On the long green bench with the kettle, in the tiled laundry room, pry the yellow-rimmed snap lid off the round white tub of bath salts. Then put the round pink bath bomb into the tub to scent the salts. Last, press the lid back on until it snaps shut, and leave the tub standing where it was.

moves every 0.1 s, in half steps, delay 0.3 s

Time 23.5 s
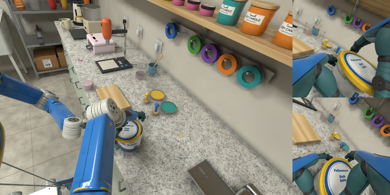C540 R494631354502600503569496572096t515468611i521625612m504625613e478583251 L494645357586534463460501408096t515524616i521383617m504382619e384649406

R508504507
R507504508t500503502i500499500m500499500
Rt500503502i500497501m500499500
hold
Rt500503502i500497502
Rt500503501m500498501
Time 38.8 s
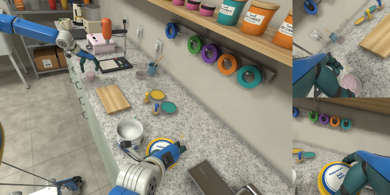C540 R527621325500583555591478534096t515484621i521610622m504609625e461580219 L425638471500600500410500456071t515497625i521410626m504412626e324569445

L499520497
L499504497501500498500
hold
hold
Lt500497500i500502500m500503500
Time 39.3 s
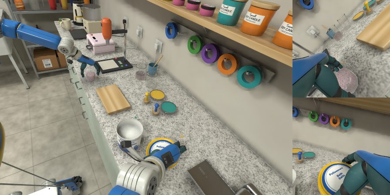C540 R527621325500583555591478534096t515484621i521610623m504609625e461580219 L425648472500600500410500456078t515500624i521407625m504407625e325573446

L498496499t500494500i500505500m500505500
Lm500505500
Lt500494500i500505500m500505500
Lt500495500i500505500m500505500
Lt500495500i500505500m500505500
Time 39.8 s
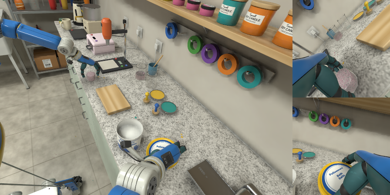C540 R527621325500583555591478534096t515484621i521610623m504609625e461580219 L425648472500600500410501456071t515496624i521410625m504410625e325573446

Lt500495500i500505500m500505500
Lt500495500i500505500m500505500
Lt500496500i500505500m500505500
Lt500496500i500505500m500505500
Lt500501500i500499500m500505500
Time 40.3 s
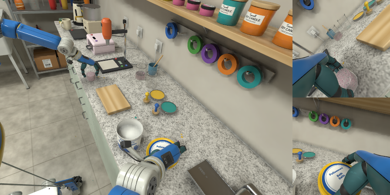C540 R527621325500583555591478534096t515484621i521610623m504609625e461580219 L425648472500600500410501456056t515489624i521418625m504418625e325573446

Lt500496500i500502500m500501500
Lt500489499i500506499m500501499
Lt501483498i500510499m500503499
Lm500504499
Lt501484498i499511499m500507499
L498494499
